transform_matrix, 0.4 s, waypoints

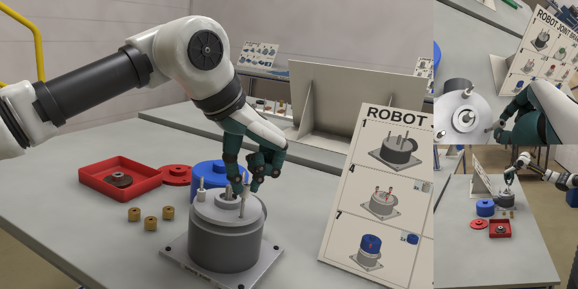R 500 -669 159, 0 0 -100, 86 -51 0, 4, tips 15 33 125, 16 59 126, 7 44 72, -10 41 64, -21 39 58. Base. Camera 80 -902 387, 77 54 -33, 60 -80 8
matrix: 0.506 0.863 0.004 0.500 0.863 -0.506 0.002 -0.669 0.003 0.003 -1.000 0.159; gripper: 0.004; thumb: 0.015 0.033 0.125; index: 0.016 0.059 0.126; middle: 0.007 0.044 0.072; ring: -0.010 0.041 0.064; little: -0.021 0.039 0.058
base: 0.000 0.000 0.000

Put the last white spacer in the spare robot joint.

matrix: 0.506 0.863 0.005 0.501 0.863 -0.506 0.002 -0.668 0.004 0.003 -1.000 0.157; gripper: 0.000; thumb: 0.015 0.035 0.124; index: 0.016 0.057 0.125; middle: 0.007 0.044 0.071; ring: -0.010 0.041 0.063; little: -0.021 0.039 0.057
